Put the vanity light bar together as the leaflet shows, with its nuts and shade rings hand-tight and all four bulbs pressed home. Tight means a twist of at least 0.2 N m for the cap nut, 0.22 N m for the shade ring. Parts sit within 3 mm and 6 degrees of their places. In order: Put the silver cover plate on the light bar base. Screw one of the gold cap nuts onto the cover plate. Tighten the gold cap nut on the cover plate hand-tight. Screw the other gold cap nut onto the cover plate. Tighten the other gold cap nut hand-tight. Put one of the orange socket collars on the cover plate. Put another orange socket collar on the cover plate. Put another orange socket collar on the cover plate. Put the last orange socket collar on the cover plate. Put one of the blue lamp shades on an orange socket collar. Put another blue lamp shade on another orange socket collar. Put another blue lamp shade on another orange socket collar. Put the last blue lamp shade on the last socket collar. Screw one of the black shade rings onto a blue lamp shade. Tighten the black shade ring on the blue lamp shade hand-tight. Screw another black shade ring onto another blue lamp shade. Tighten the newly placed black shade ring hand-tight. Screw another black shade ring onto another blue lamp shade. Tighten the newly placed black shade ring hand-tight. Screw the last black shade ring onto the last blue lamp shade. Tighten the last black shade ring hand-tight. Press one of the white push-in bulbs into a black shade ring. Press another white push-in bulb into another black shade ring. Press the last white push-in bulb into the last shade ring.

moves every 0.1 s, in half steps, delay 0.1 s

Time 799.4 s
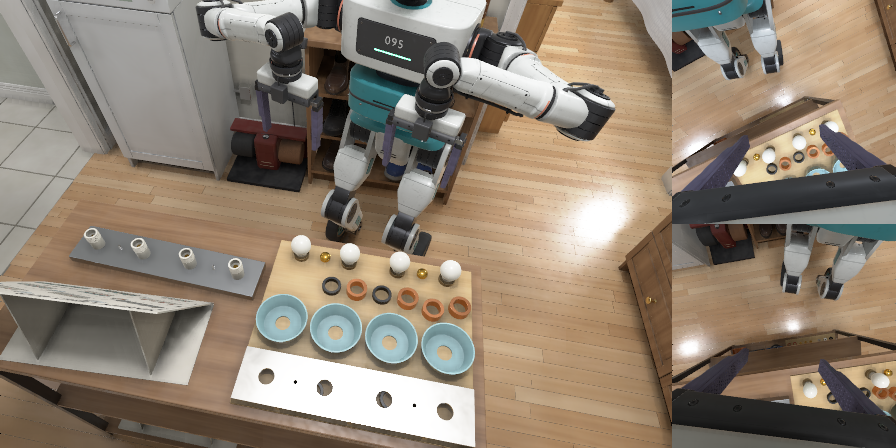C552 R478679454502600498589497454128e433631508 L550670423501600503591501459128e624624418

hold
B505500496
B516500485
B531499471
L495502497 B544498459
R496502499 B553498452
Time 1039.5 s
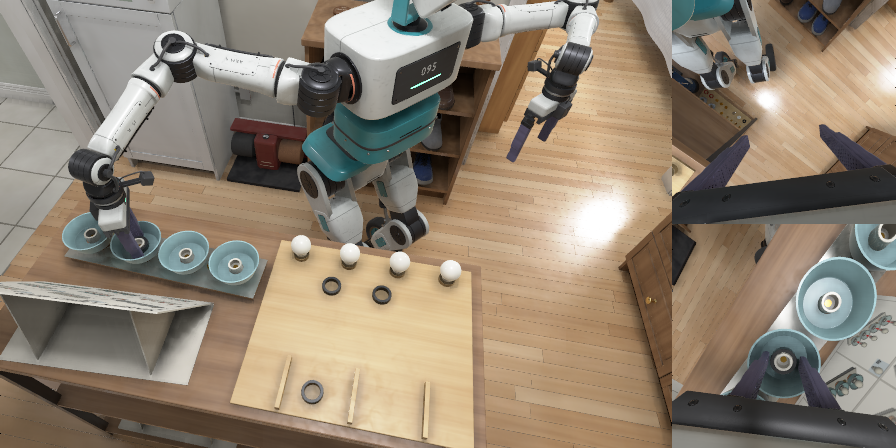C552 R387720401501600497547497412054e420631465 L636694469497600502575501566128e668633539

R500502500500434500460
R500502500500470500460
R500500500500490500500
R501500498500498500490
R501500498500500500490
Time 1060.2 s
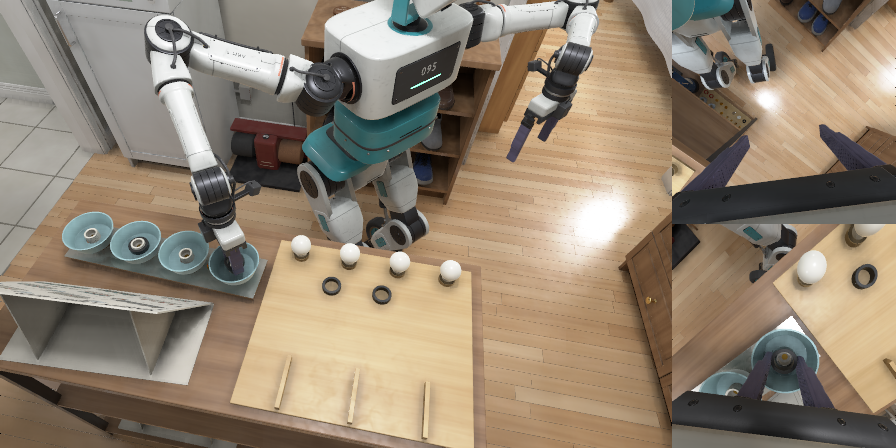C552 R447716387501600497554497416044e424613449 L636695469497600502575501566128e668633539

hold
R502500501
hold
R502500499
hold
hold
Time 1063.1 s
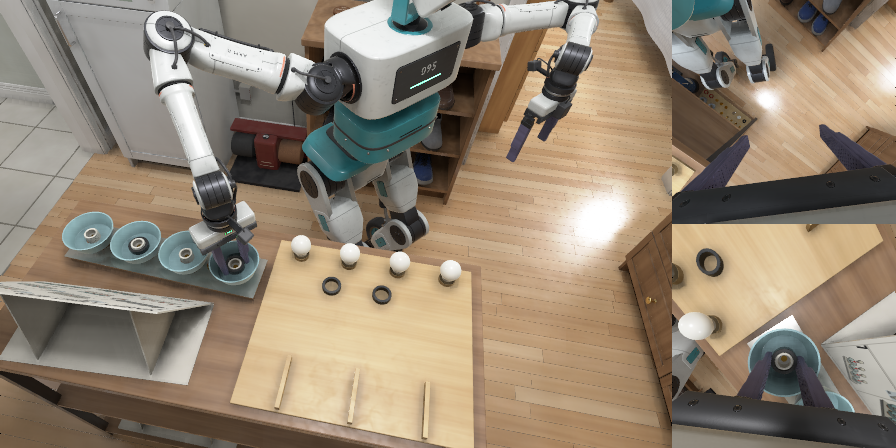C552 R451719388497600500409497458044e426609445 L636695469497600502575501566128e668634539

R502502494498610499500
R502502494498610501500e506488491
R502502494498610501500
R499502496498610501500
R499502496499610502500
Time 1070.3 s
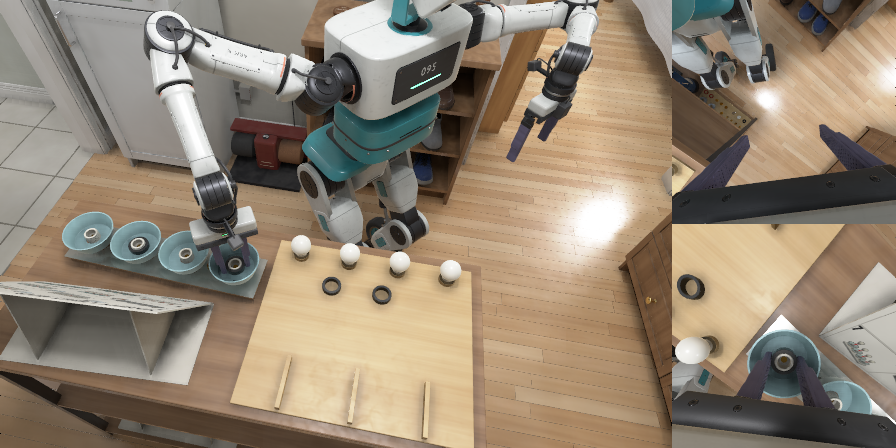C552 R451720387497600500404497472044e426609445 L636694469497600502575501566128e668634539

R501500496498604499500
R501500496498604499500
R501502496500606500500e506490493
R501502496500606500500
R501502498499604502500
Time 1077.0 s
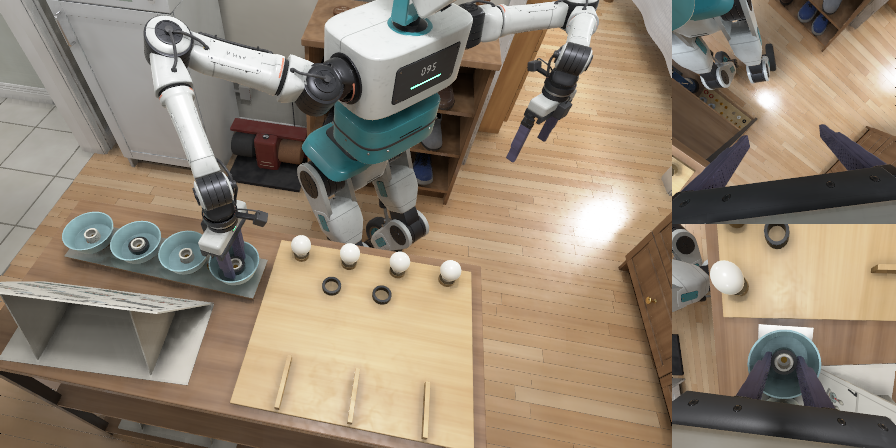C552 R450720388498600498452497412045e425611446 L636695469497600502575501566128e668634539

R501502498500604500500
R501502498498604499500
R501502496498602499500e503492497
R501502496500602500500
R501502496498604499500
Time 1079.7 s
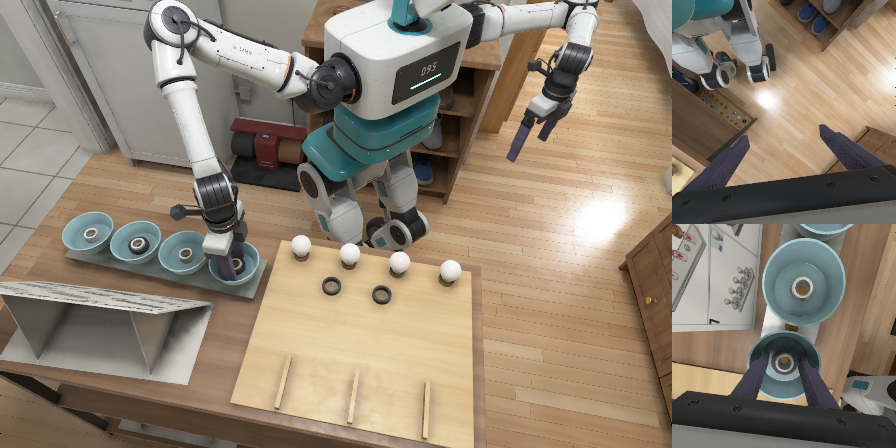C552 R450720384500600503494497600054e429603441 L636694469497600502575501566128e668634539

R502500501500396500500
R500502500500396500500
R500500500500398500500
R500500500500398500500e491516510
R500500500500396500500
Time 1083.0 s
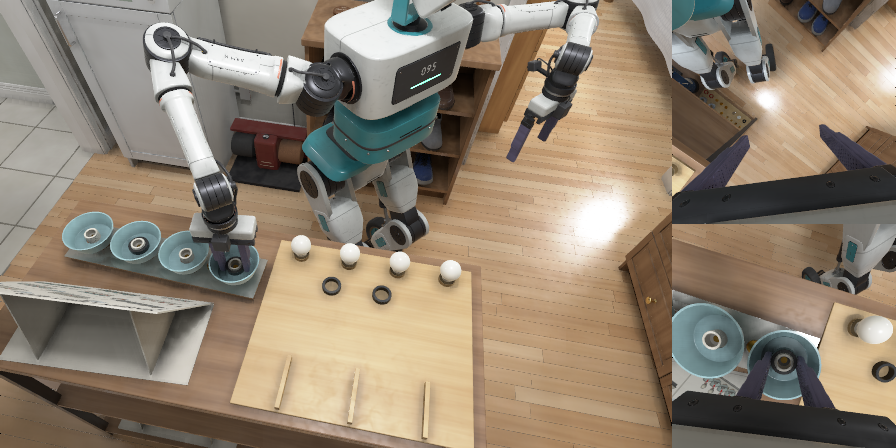C552 R447720385503600499600497496045e423616447 L636694469497600502575501566128e668633539

R501500498500586500500
R501500498500600500500e501496498
R502500499500600500500
R502500501500602500500
R502500501500602500500e502494499
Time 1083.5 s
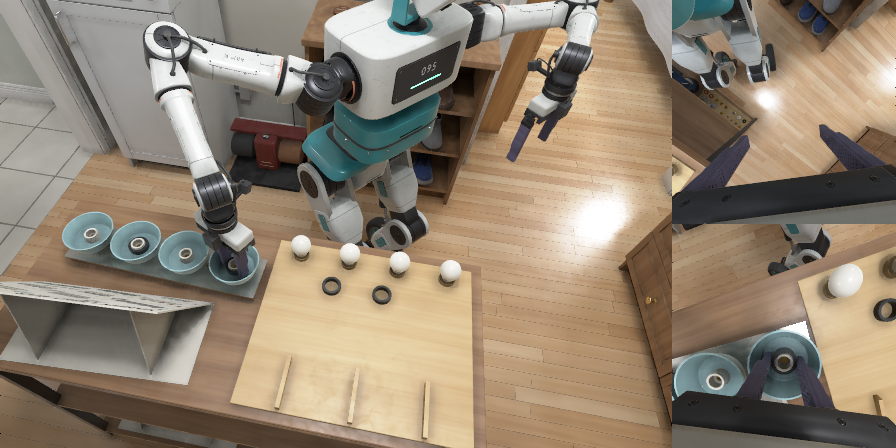C552 R447720387501600498567497426045e423614447 L636694469497600502575501566128e668633539

R502500501500600500500
R502498499500600500500
R502498499500602500500e503492497
R502500499500602500500
R502500499500600500500
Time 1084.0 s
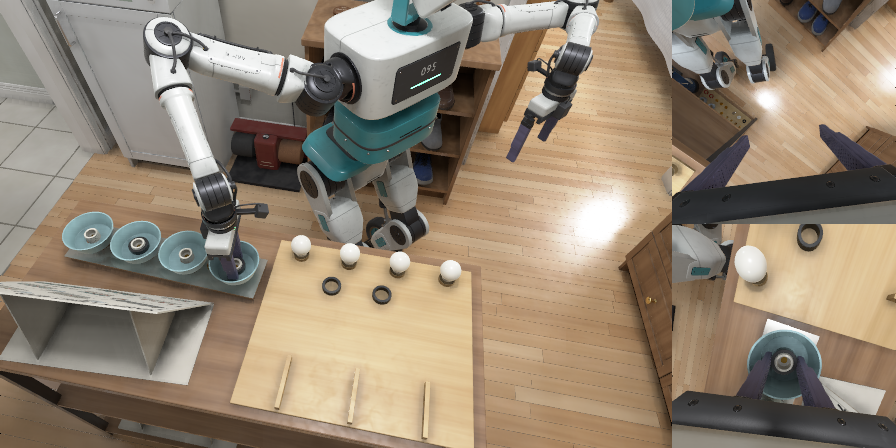C552 R449720388499600497487497401045e424613446 L636694469497600502575501566128e668634539

R502500499500600500500e503492495
R503500497500600500500
R503500497500600500500
R503498497500600500500e503492495
R501498496498602499500
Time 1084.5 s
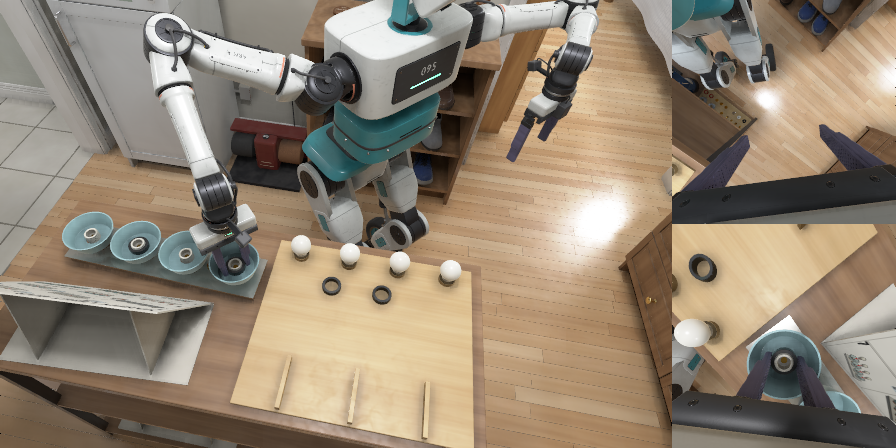C552 R451721388497600500407497462045e425610444 L636694469497600502575501566128e668633539

R501498496498602499500
R501498496498600499500e505490495
R501498496498600499500
R501498496499600502500
R501498496499600502500e506490493
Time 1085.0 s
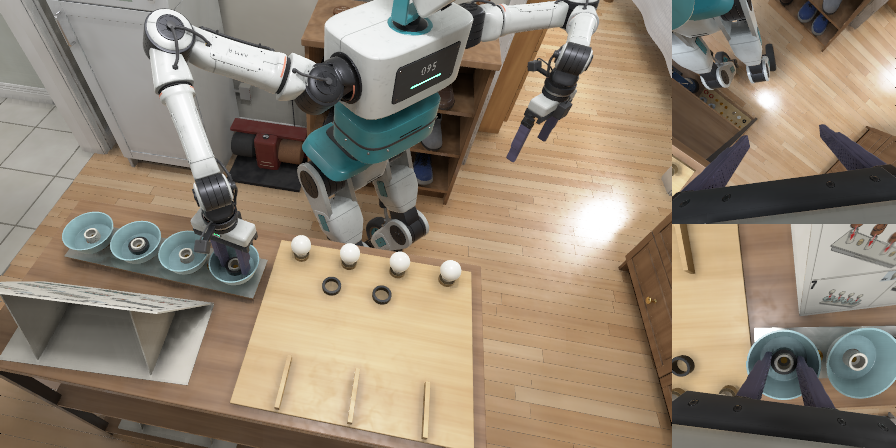C552 R451721386498600503416497554045e427606443 L636694469497600502575501566128e668633539

R501498496499598502500
R501498496499580502500
R499498498500560500500
R499498498500544500500
R499498498500530500500
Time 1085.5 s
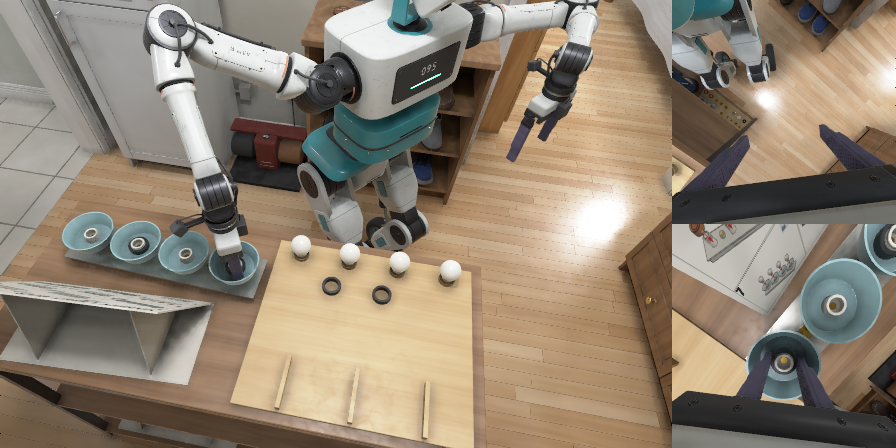C552 R451721384500600503471497596045e428604442 L636695469497600502575501566128e668633539

R499498498499518502500
hold
hold
hold
hold
R499498498500516500500
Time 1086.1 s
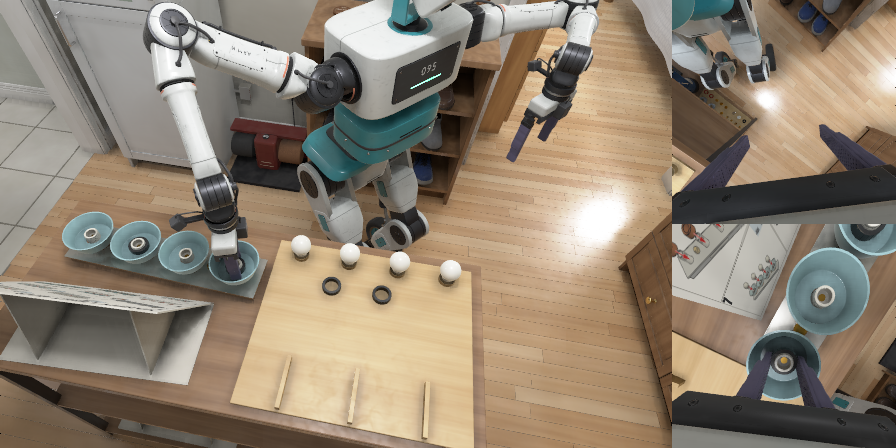C552 R450721384500600503484497599045e429603441 L636694469497600502575501566128e668633539

R499500498500526500500
R499500498500520500500
hold
hold
hold
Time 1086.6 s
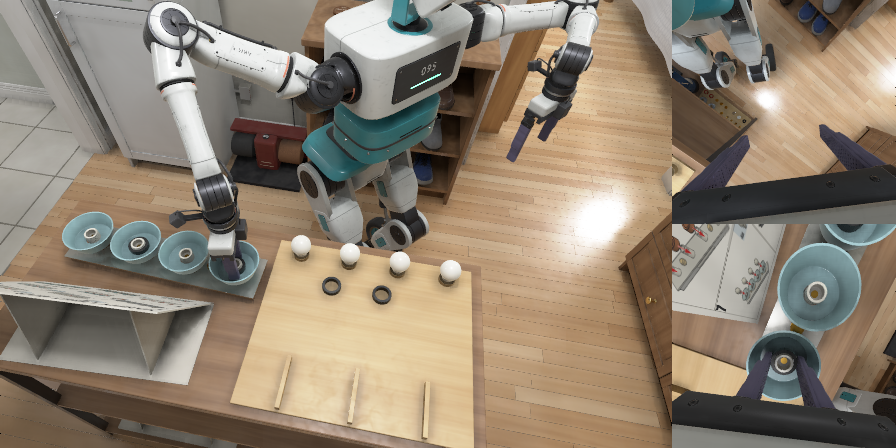C552 R450721384500600503495497600045e429603440 L636695469497600502575501566128e668633539

hold
R501498498498510499514
R501498498498516499509
R501498498500512500500
hold
hold
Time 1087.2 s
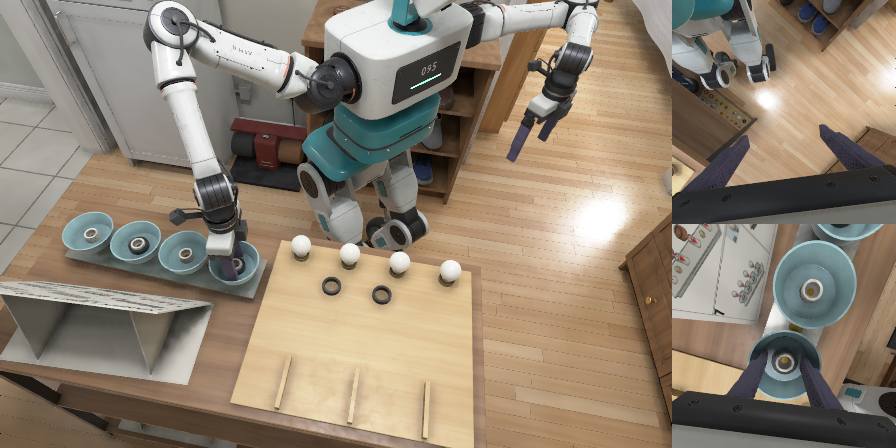C552 R450720384501600503502497600054e430602440 L636695469497600502575501566128e668633539

hold
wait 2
R504478499e498498516
R515454500500496500500
R542442498500488500500
R570442493500480500505
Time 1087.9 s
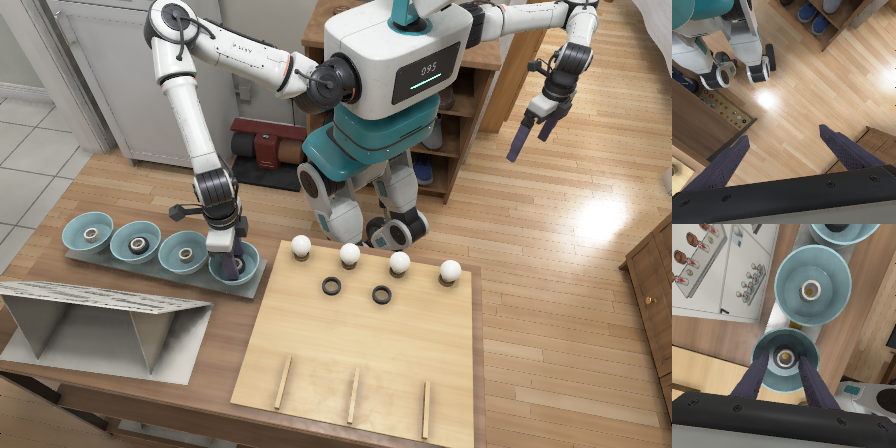C552 R453714383501600502500498600054e430600444 L636694469497600502575501566128e668633539

R591456493500474500500
R601472493501472498504
R605480494501470498500e501522442
R607484495502470501500e500532430
R608488491500472500500
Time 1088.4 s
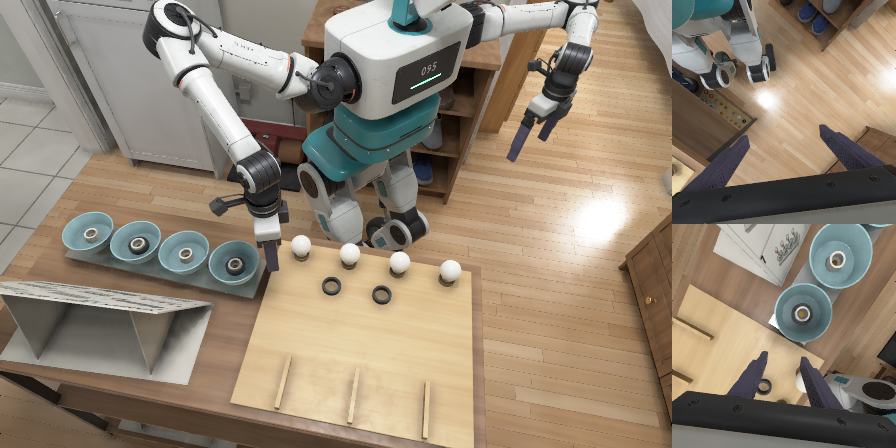C552 R479704382500600502474498597059e431603431 L636694469497600502575501566128e668633539

R606492488501472498500
R601492491501472498500
R597490494501472498505
R576492495501478498500
R549496494499486498500e522632440
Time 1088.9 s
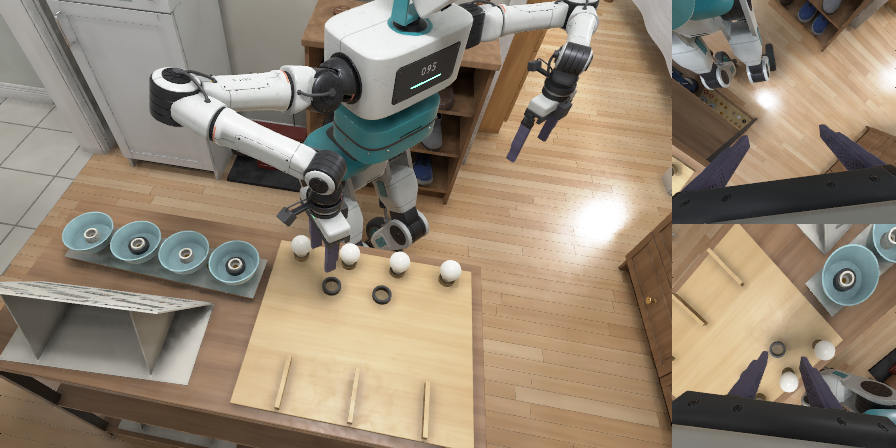C552 R508701380499600503450497586058e437627405 L636695469497600502575501566128e668633539

R534496496499492498500e532650455
R532494496498492499505e545632460
R530498495500492500497e550594467
R532496496500490500500e551558470
R531498500499490502500e540528473
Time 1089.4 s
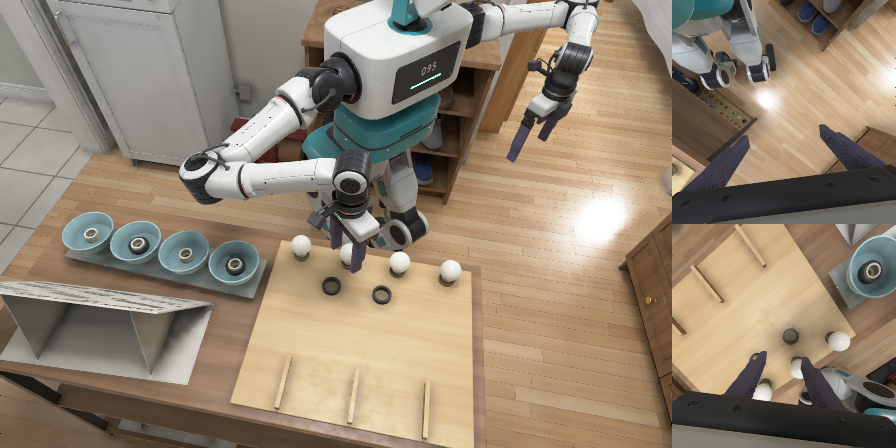C552 R517700379500600503442498581060e448657395 L636695469497600502575501566128e668633539

R523498500e525508482
R510500501500498500500
hold
R500500500
hold
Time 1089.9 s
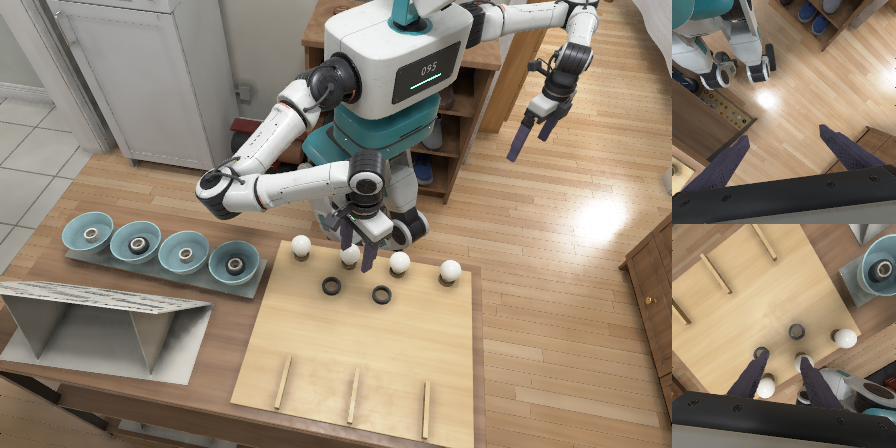C552 R521699379499600502439497579060e451658392 L636695469497600502575501566128e668633539

hold
B500500499
B500500490
B500500475
R498500499 B500500459
L499500498 B500500446
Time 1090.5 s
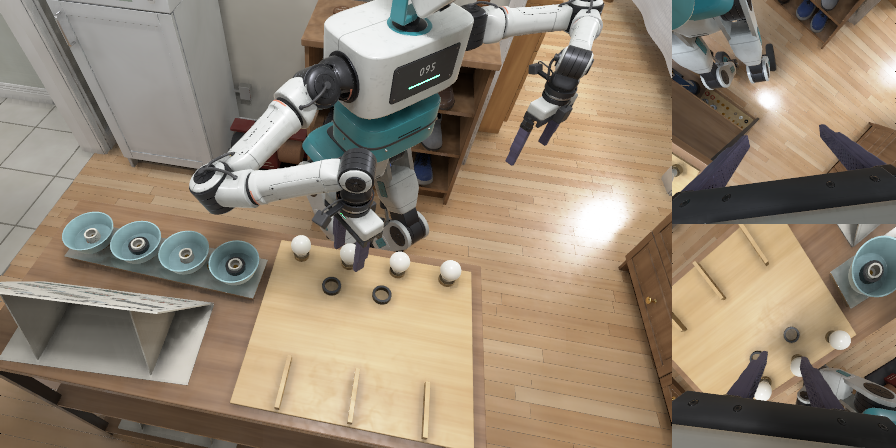C552 R513699381499600503445497583060e444658399 L634695462497600502580501560128e671633530

R498500499 B500500438
B500500436
B500500440
B500500448
B500500462
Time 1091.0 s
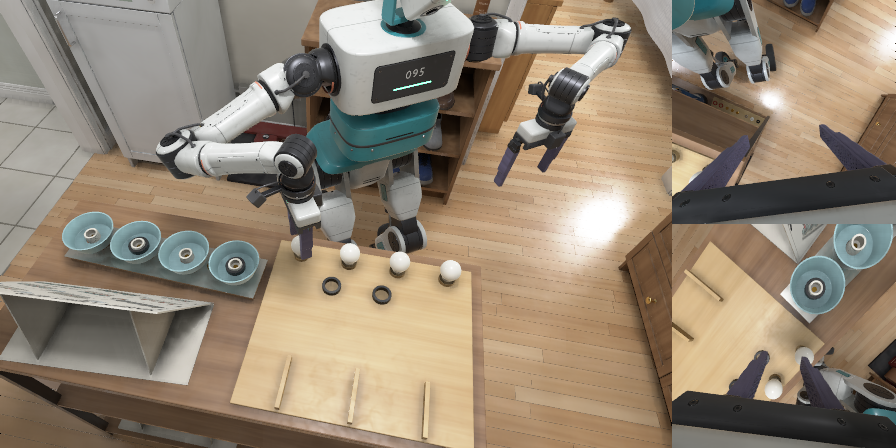C552 R486699389500600503465498594060e423658423 L622695440498600503591501540128e674633498

B500500479
R502500501
L501500502
hold
R500500500
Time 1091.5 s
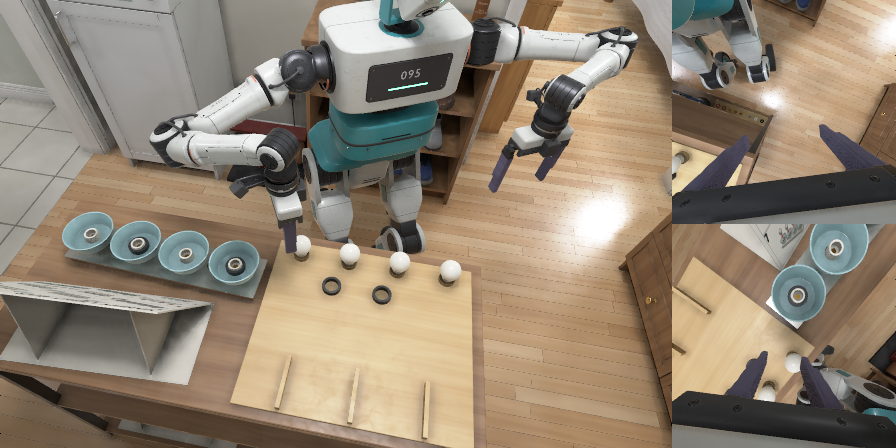C552 R482699391500600503469497595060e420658427 L620695438498600503593501537128e674633493

hold
hold
R517506492e512508485
R535512484500498500500e527512468
R554518475e539512454
R568524468500498500500e547506448
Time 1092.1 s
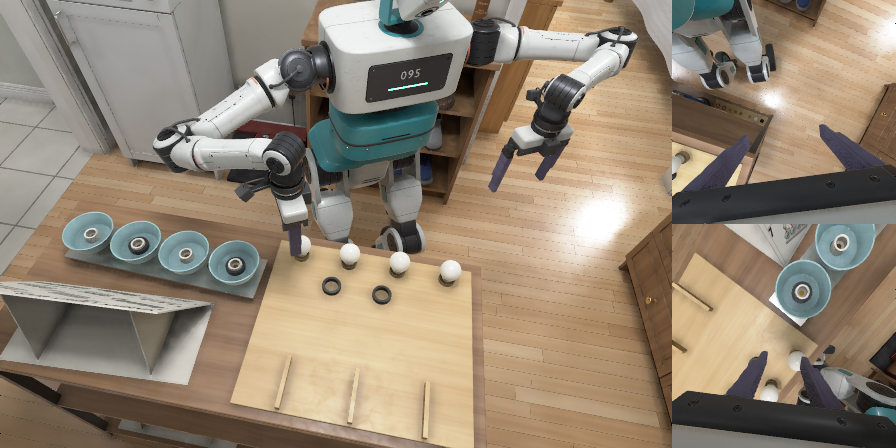C552 R487701389500600503468497595060e426660420 L620695438498600503593501537128e674634493

R574526463e549498447
R572528463499498498500e547492452
R560532468499496498500e541490463
R548532475e534496474
R529528485
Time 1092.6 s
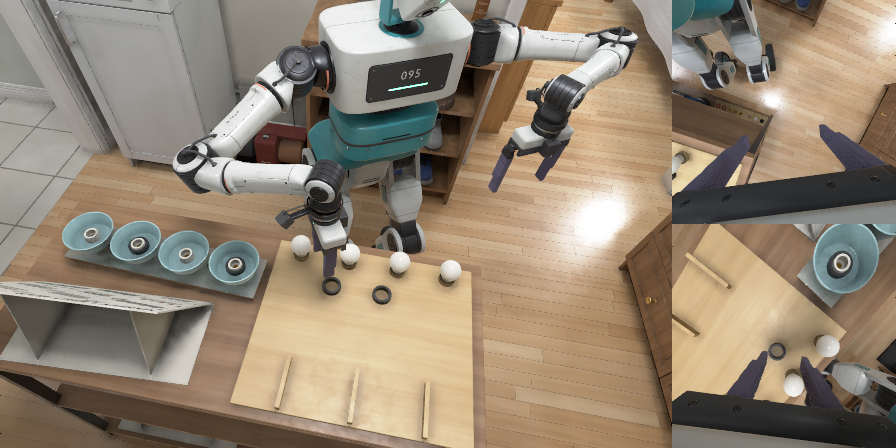C552 R505709379499600503466497594060e439659408 L620694438498600503593501537128e674633493

R512520495
R502510499
R502504501
hold
hold
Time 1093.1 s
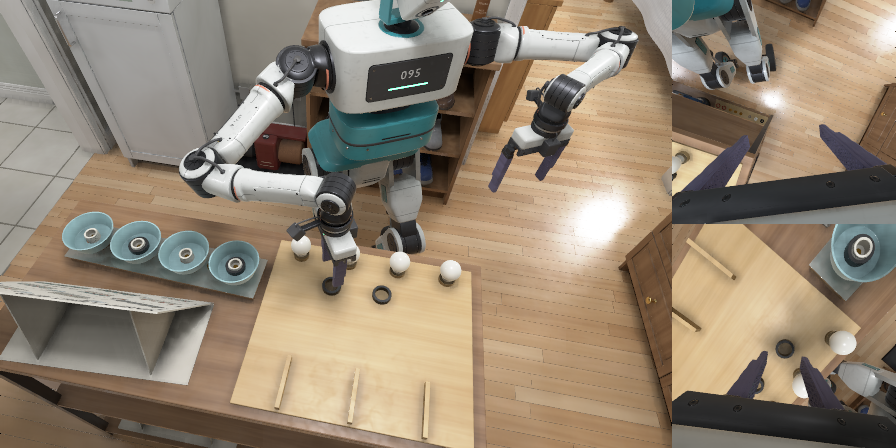C552 R508713378500600503466497594060e439660408 L620695438498600503593501537128e674633493

hold
R498518501
R496540501
R496558501
R498568501
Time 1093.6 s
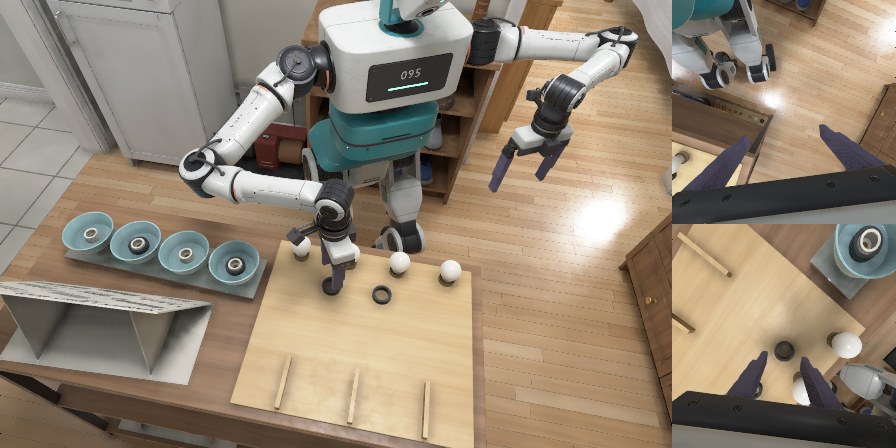C552 R508721378500600503466497594060e438663410 L620695438498600503593501537128e674633493

R499560502
R502544501
R502528501
R502514501500500500460
R501506498500500500460
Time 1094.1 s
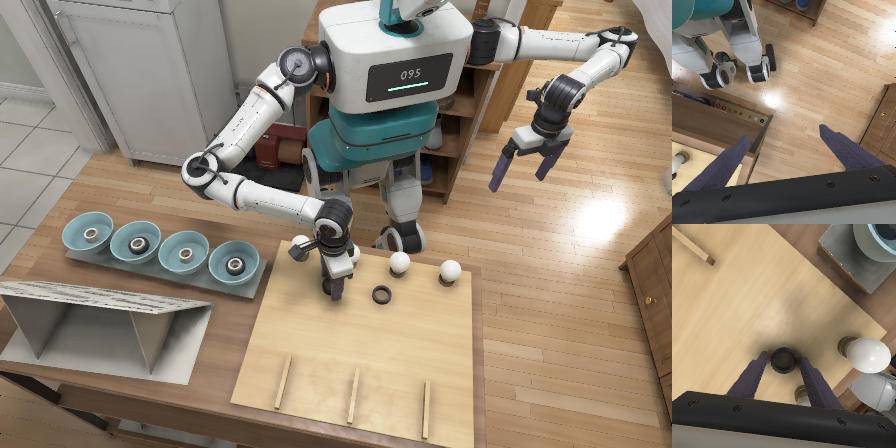C552 R508732379500600503466497594060e438666411 L620695438498600503593501537128e674633493

R501504498500500500460
R500502500
hold
R500500500500500500490
R500500500500500500490
R500500500500500500490
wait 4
R498476501
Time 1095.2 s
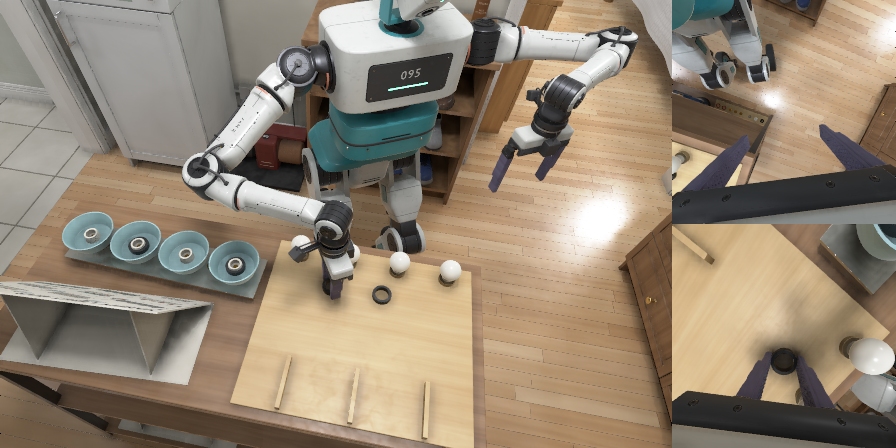C552 R508732378500600503466497594045e438667411 L620695438498600503593501537128e674633493

R489450501500498500500
R467434506500494500500
R443432512500488500500
R424442515500486500500
R411456516502484501500
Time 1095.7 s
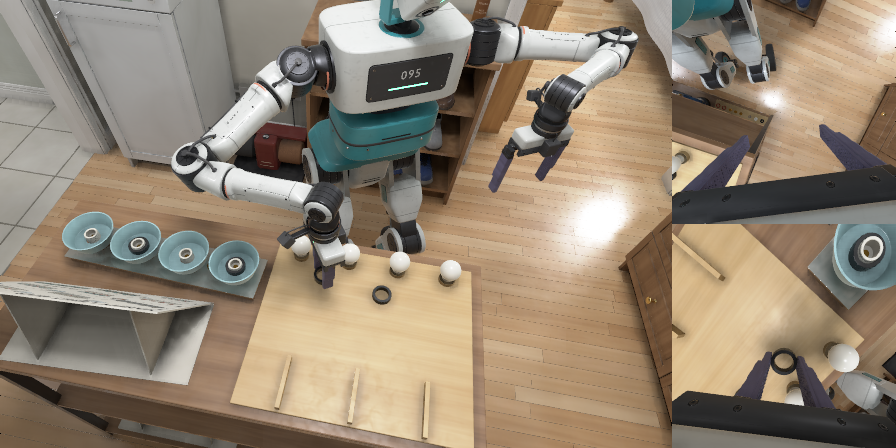C552 R499718380500600502460499591045e428657417 L620695438498600503593501537128e674633493

R407466515502482501500
R405474517501480502500
R403478516501480502500
R405482517500482500500
R402488518500482500500
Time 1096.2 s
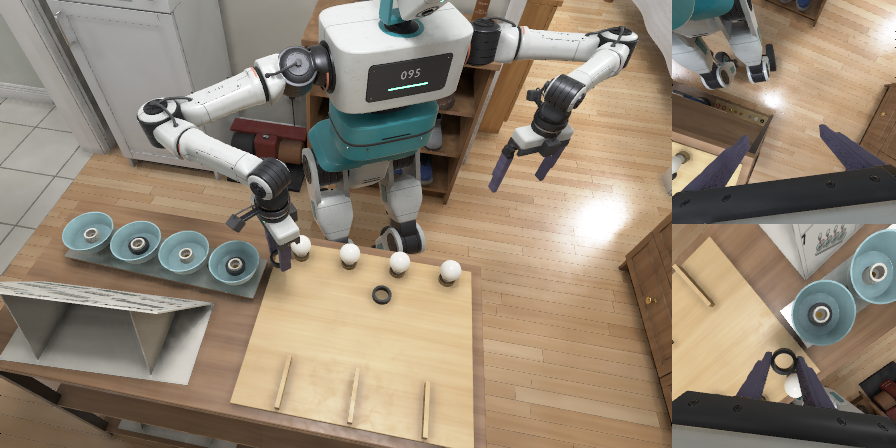C552 R473709385499600503444497583045e412641437 L620695438498600503593501537128e674633493

R402492518500480500500
R401492516500480500500e482444578
R401492516499480502500
R398494517499480502500
R396496518501480502500
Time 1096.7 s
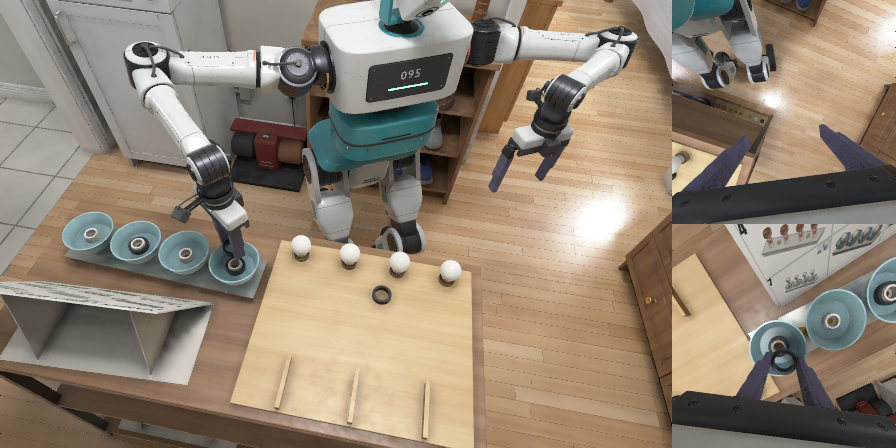C552 R445707390499600502429498571045e408625459 L620695438498600503593501537128e674633493

R396498518502480501500
R397500517500480500500
R394500518499480502500e502488540
R394498520499480502500e501498529
R398498519499480502500
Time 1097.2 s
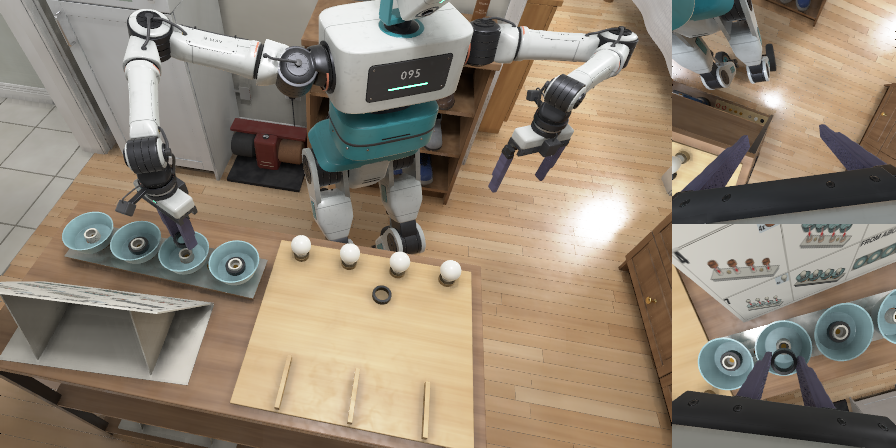C552 R419707395499600502418497558045e408620469 L620695438498600503593501537128e674634493

R401502516499480502500
R399504515499480502500
R397504515500480500500
R399506513499480502500
R401508514501480502500
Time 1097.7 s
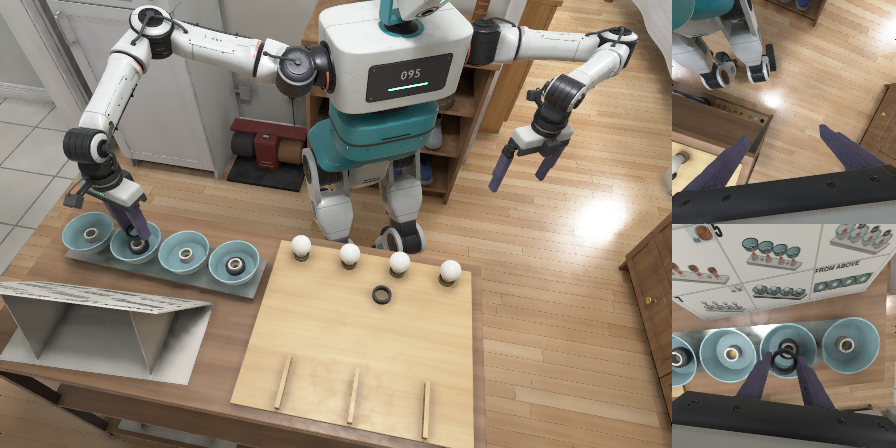C552 R388707401499600502408498540045e408621471 L620695438498600503593501537128e674633493

R401510516501480502500
R405514515499480502500e494530474
R420518512499482502500
R440522509499488502500
R468522504501494502500
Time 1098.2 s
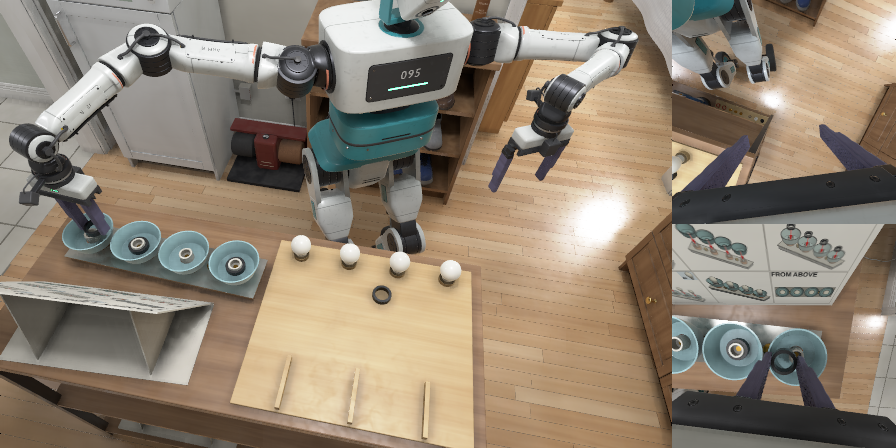C552 R365711405499600501403498524045e407627464 L620694438498600503593501537128e674633493

R491518502
R500510500
hold
hold
hold
hold
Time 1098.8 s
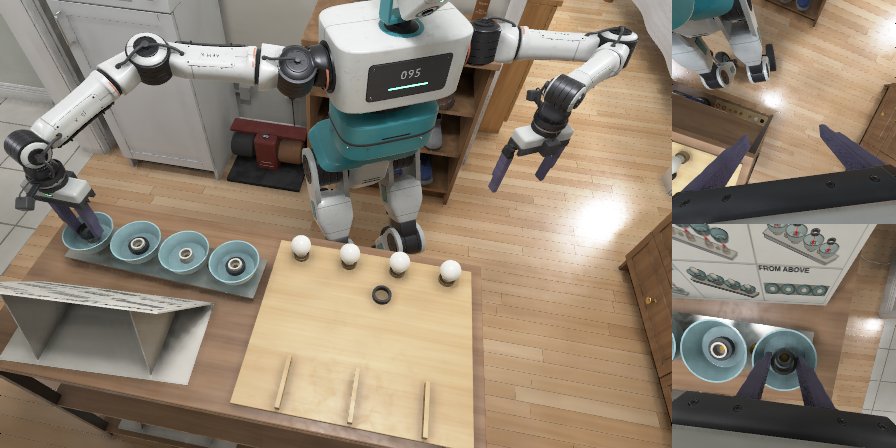C552 R361714406497600502402497521045e407629461 L620695438498600503593501537128e674633493

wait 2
R499502502
R499504504
R499504504
R499506504
R499508502
R500508500
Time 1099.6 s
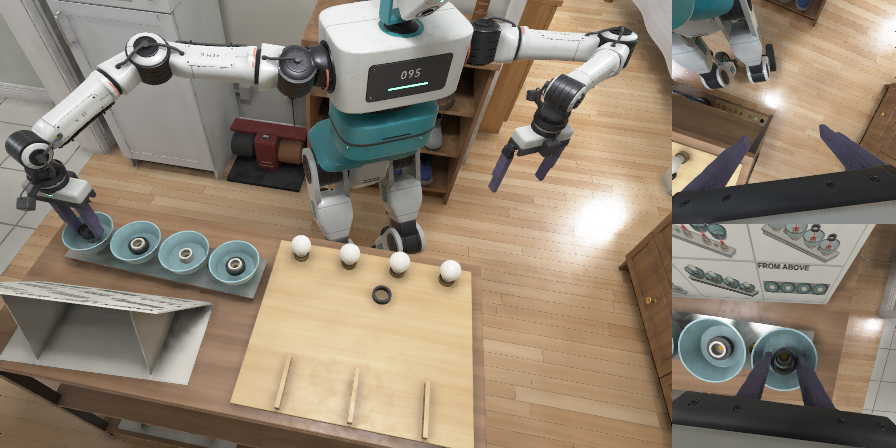C552 R361716406497600502402497522045e407629461 L620695438498600503593501537128e674633493

R498508499
R498512499
R498502499500500500500
hold
hold
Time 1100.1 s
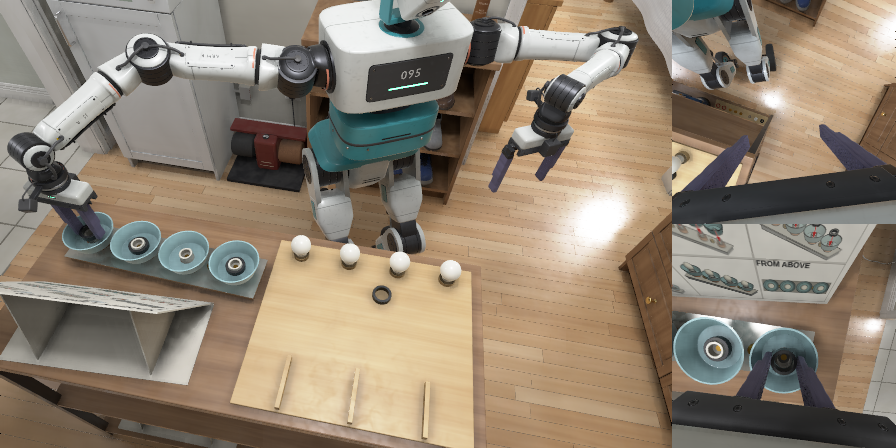C552 R360716406498600501402497522045e407629461 L620695438498600503593501537128e674633493

hold
hold
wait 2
R501502498
hold
hold
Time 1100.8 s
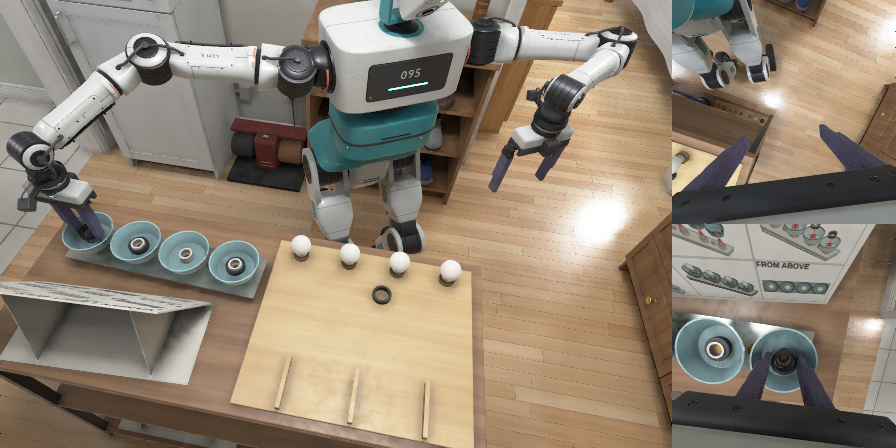C552 R360717406498600501402497522045e407630461 L620695438498600503593501537128e674633493

R501500498
hold
R502500501500498500500
hold
R500500500
hold
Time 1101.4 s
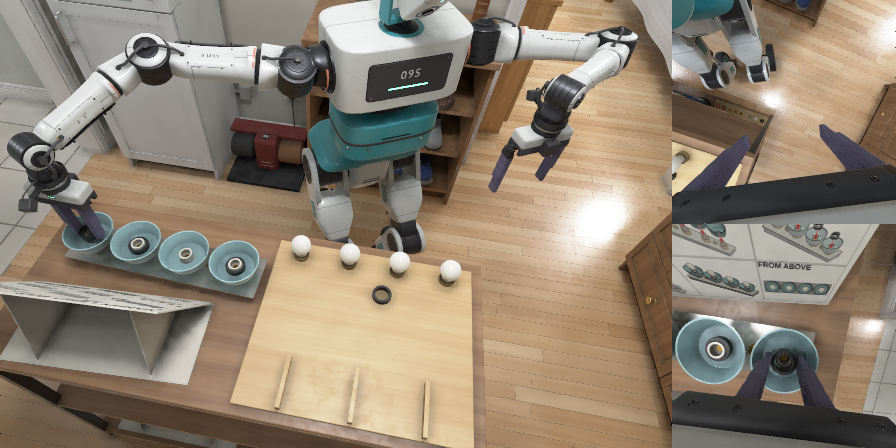C552 R361717406497600501402497521045e407629461 L620695438498600503593501537128e674633493

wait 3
R500502500
R500506500
R500508500
R501508498
R501506498
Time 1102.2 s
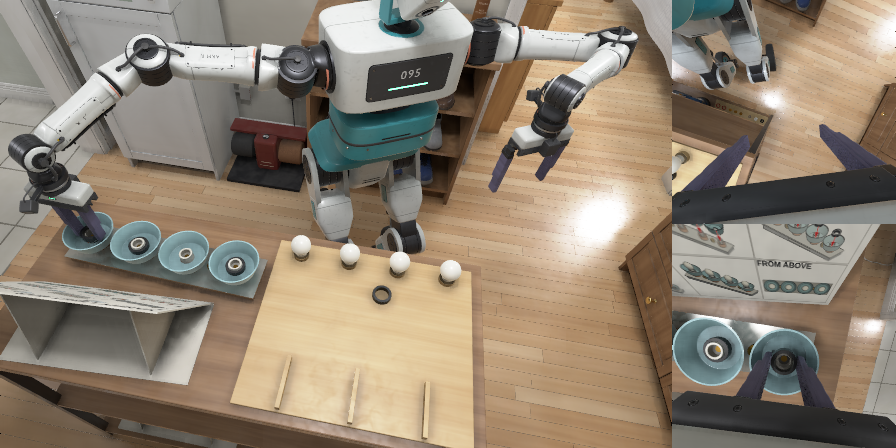C552 R361718406498600501402497521045e407630461 L620695438498600503593501537128e674633493

R500506500
R500506500
hold
hold
R501502498500546500500
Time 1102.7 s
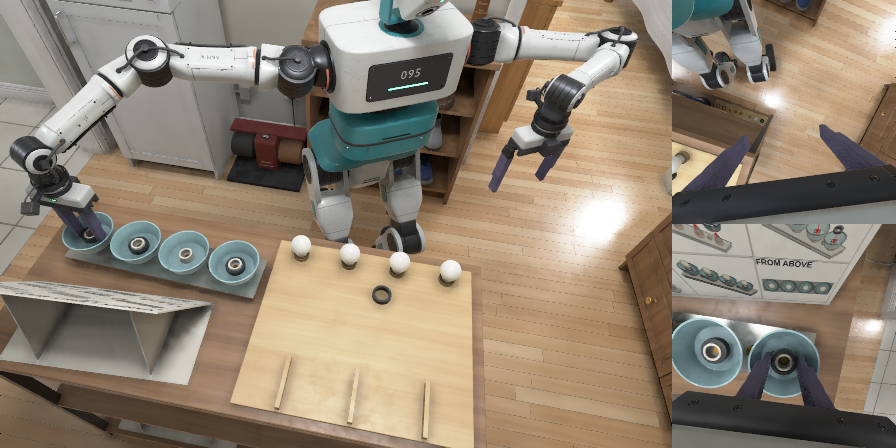C552 R361719406497600501402497521045e407630460 L620695438498600503593501537128e674633493

R501502498500592500500
R502502499500604500500
R502502499500604500500
R502502499500606500500e500498500
R502502499500606500500
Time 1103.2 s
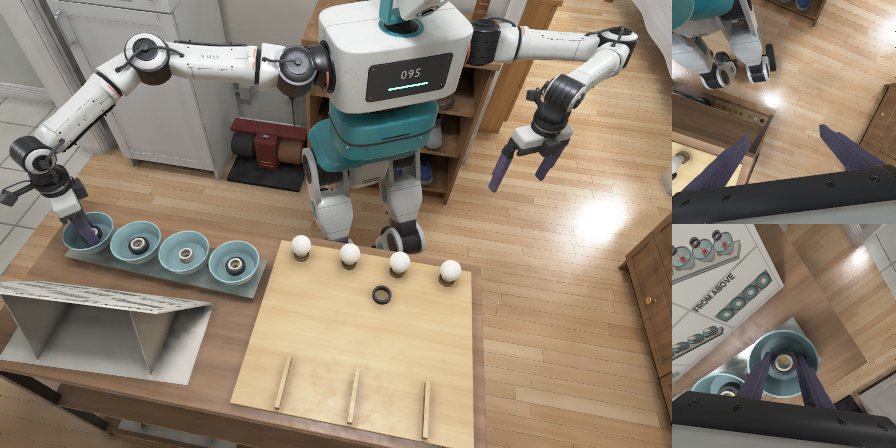C552 R360719404500600503461497592045e407629460 L620695438498600503593501537128e674633493

R502502499500606500500
R502502499500606500500
R502502499500606500500
R502502499500606500500e501498498
R502502499500606500500
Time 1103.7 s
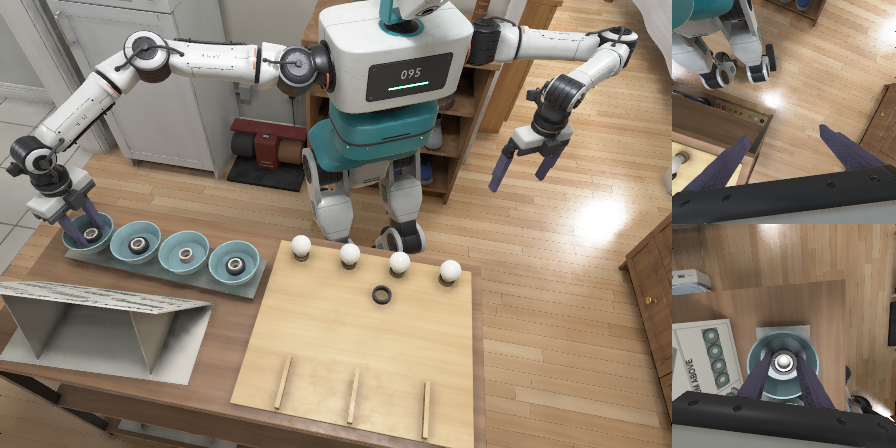C552 R358719404502600502558497582045e407627459 L620695438498600503593501537128e674633493

R503502497500604500500
R503502497500604500500
R501502496500606500500
R501502496500606500500e501500496
R501502496500600500514
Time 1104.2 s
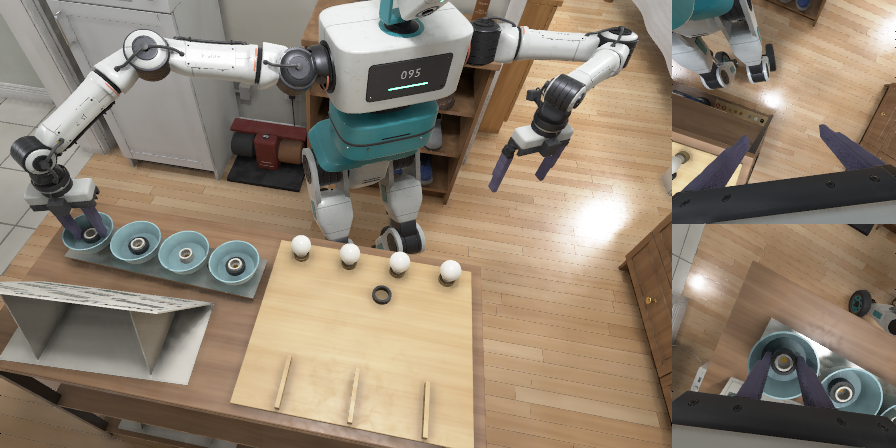C552 R356719406503600500600497504045e408625457 L620695438498600503593501537128e674633493

R501502496498568499509
R499502496498530499500
R499502498500510500500
hold
hold
